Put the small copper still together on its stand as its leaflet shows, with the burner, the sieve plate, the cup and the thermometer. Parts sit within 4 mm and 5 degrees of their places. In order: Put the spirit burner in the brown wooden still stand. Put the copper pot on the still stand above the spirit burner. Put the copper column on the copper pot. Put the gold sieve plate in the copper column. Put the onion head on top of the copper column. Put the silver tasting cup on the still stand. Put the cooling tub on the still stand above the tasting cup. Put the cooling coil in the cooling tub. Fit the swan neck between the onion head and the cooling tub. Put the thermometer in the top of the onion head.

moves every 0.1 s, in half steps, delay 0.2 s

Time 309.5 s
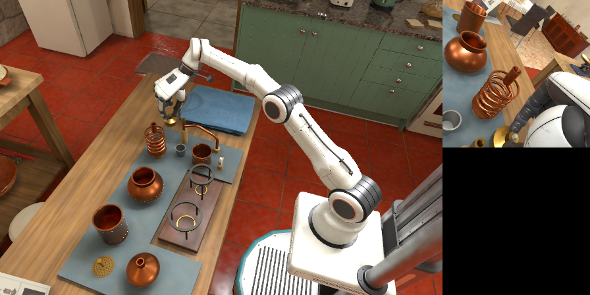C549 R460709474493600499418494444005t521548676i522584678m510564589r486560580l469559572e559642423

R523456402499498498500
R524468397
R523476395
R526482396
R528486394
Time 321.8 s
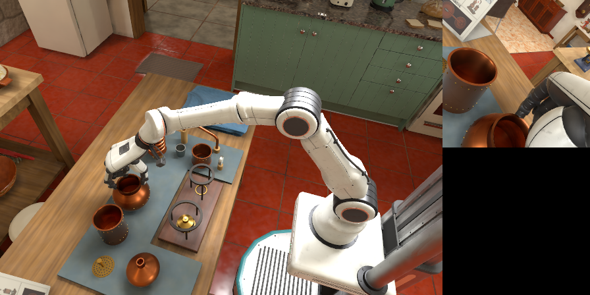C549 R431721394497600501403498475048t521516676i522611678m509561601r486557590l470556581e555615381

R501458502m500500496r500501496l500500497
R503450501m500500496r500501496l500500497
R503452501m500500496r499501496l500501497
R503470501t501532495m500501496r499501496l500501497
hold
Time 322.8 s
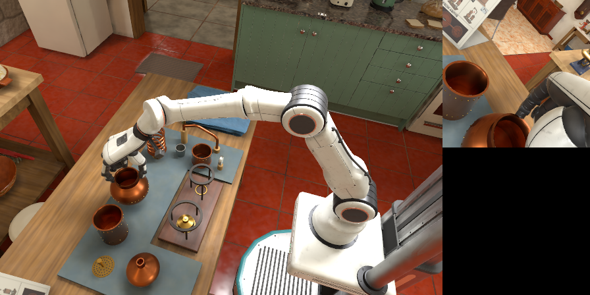C549 R431711394497600501403498475049t521517677i521611678m509564590r486559580l469559573e558613380

R516458492
R534448482
R556440472
R576444466
R585452462502500499500
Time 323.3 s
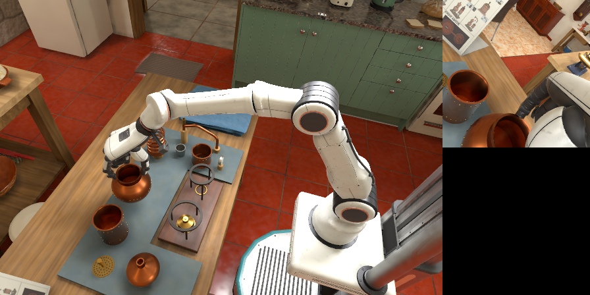C549 R436702392497600501403497475049t521517677i521611678m509564589r485561580l469559572e563609378

R587460458
R588472452
R590482451
R593498452
R594510453499500498500
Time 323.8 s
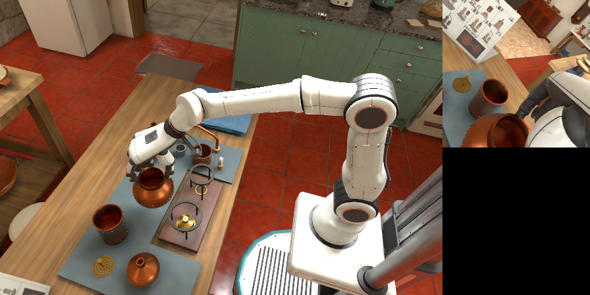C549 R459692380496600502403496475049t521517677i521611678m509564589r485561580l469559572e586596370

R582518461
R568518469
R548514478
R527508487
R513504494
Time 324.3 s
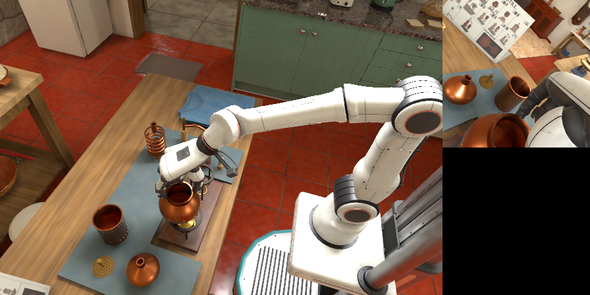C549 R480695370495600502403496476050t521517677i521611678m509564589r485561580l469559572e607592364

hold
R501498502
hold
hold
R504502502
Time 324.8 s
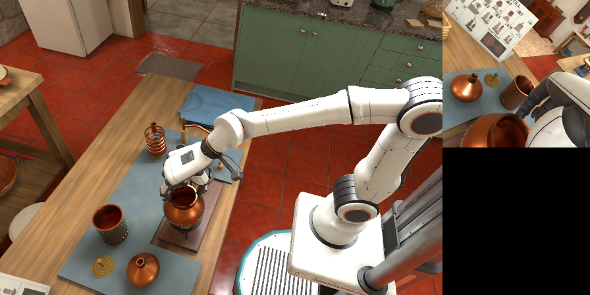C549 R483696368496600502403497475049t521517677i521611678m509564589r485561580l469559572e610592364

R507510503
R506520501
R502526499
R502522499
R503514501
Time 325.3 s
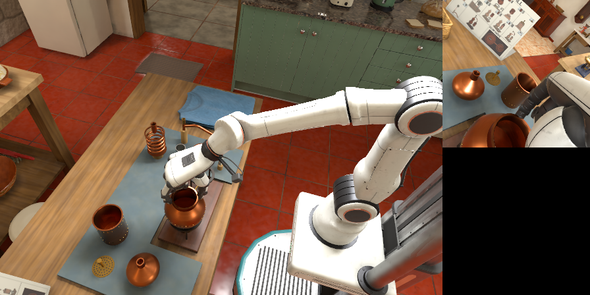C549 R483700369496600502403497475049t521517677i521611678m509564589r485561580l469559572e609592364

hold
R503500501
hold
hold
R503502501t500516499i501484498
R504500499t500499500i500499500
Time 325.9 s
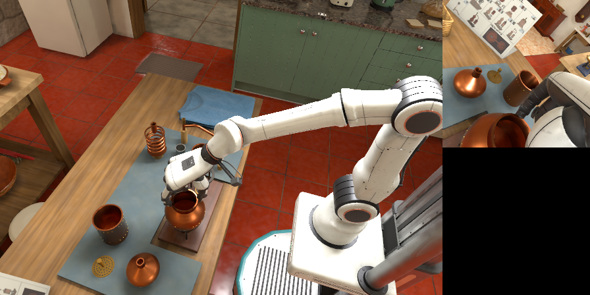C549 R483703368497600502403497476049t521517677i521611678m509564589r485561580l469559572e607592364

R502498499i500501500
R502496499t500498500i500501500
R503492501t500498500i500501500
R503484501t500498500i500502500
R501474502t501493500i501509500m500498506r500500504l501498503
R501468502t501490500i501516500m500497510r500498505l500498504
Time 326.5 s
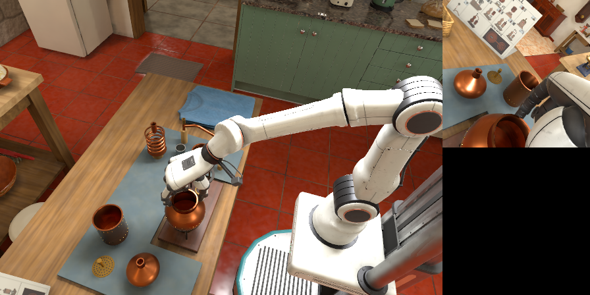C549 R483702368497600502403497476054t521514677i521614678m509564589r485561580l469559572e608592364

R501474502i501513500m500497511r500497510l501497508
R501482502502500499500t500497500i500505500m500500509l500499505
Rm500501506r500500505
Ri500498500m500501504r500500503l501500502
Rm500500503r500500503l501500502
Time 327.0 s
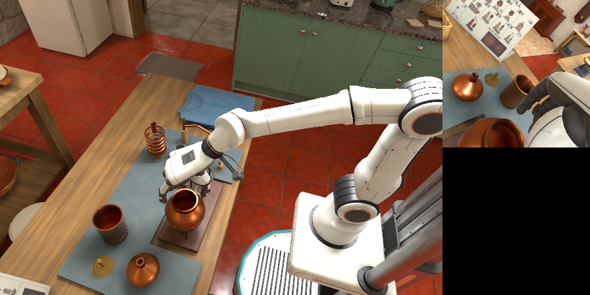C549 R483696368497600502403497476069t522505677i522629678m509561602r486558589l469556580e610592363

Rl501500502
R501496502r500499502l500500502
R501488502
R502480506l500499502
R505480521l501499501
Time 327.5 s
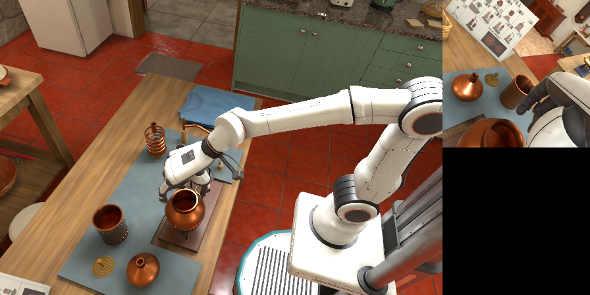C549 R483695368497600502403498475068t521505677i522627678m509562605r486557593l469556583e610592363

R507486543l501499501
R511506574
R517530597
R518540601
R518540601t500499500i500501500
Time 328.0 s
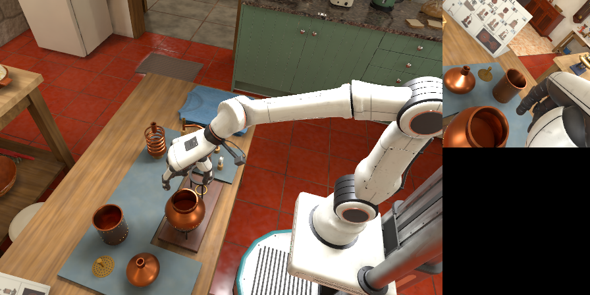C549 R485694381496600502403497475068t521505677i522627678m509562606r486557594l470555584e611592364

R518540601
R516540603
R516538603
R517538604502500499500
R517538604
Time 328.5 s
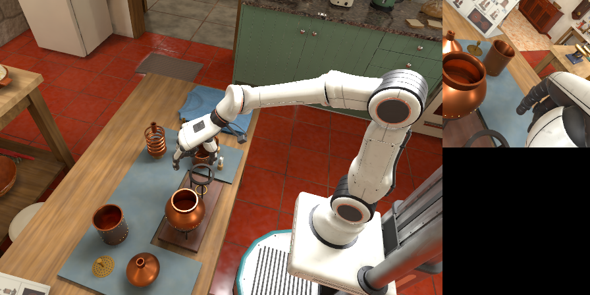C549 R489705409496600502403497475069t521505677i522628678m509562606r486557594l470555584e600593371

R516536603t500499500i500501500
R513534590
R511530577
R509522552502502499500
R507512529
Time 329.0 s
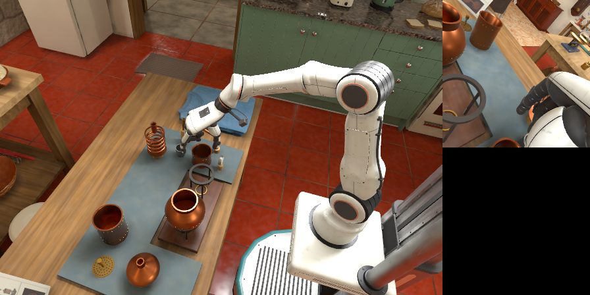C549 R493715436497600501403497475070t521504677i522629678m509562606r486557594l470555584e589598386

R505504511
hold
hold
hold
hold
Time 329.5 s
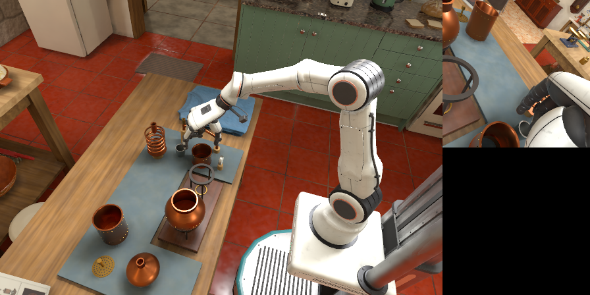C549 R494718442497600502403498476070t521504677i522629678m509562606r486557594l470555584e587600391

hold
R501498497
hold
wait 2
R503504498
R505512497
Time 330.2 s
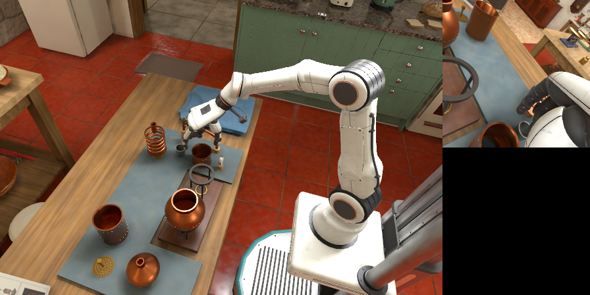C549 R494718442497600502403498476070t521504677i522629678m509562606r486557594l470555584e587600391

R507524496
R506532494500498500500
R502536496
R501532497
R502524499
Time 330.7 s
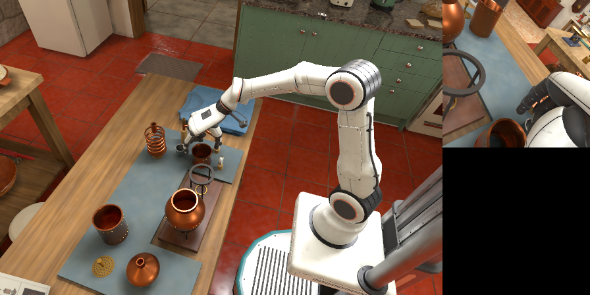C549 R495724441498600502403498475070t521504677i522629678m509562606r486557594l470555584e586601392

R502516499
R502508499
R503502498
hold
hold
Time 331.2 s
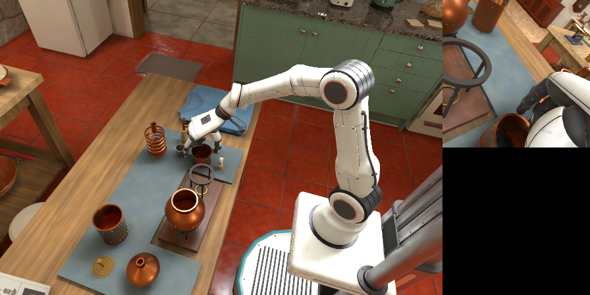C549 R494730441498600502403498475070t521504677i522629678m509562606r486557594l470555584e583603395

hold
Rt500505500i500496500
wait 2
Rt500504500i500496500
Rt500504500
Rt500504500i500496500
Rt500504500i500496500
Rt500504500i500496500
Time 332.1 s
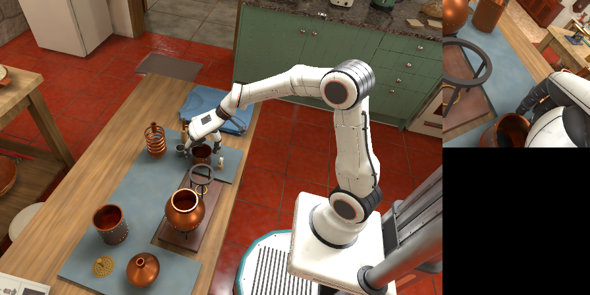C549 R495730441497600502403498475060t522511677i522622678m509562606r486557594l470555584e584603394

Rt500504500i500496500
Rt500504500i500496500
Rt500499500i500496500
Ri500496500
Ri500495500
Rt500501500i499500500
Rt500510499i500492499m500500498r500501498l500501499
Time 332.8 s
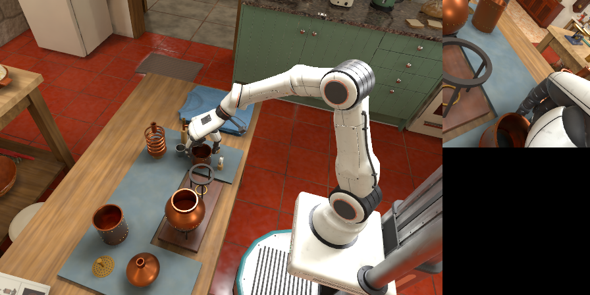C549 R495730441497600502403498475052t522515677i522615678m509562606r486557594l470555584e584603394

Rt501520498i502483497m500499495r500500496l501500496
Rt501527497i502476496r500500496l501501496
Rt501525497m500500495r500500496l501501496
R502496499t501528496i502474496m500500495r500500496l501501496
R502494499r500501496
R502484499m500500496r500501496l500501497
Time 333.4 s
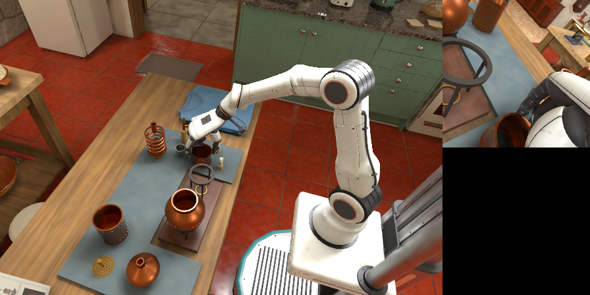C549 R495730441498600502403498475048t522518676i521612678m509561600r486557589l470556580e584603394

R502470499t502527497m500500496r500501496l500501497
R502458499
R501454497m500500496r500501496l500501497
R501466497
R502482499m500501497r499502498l500501498
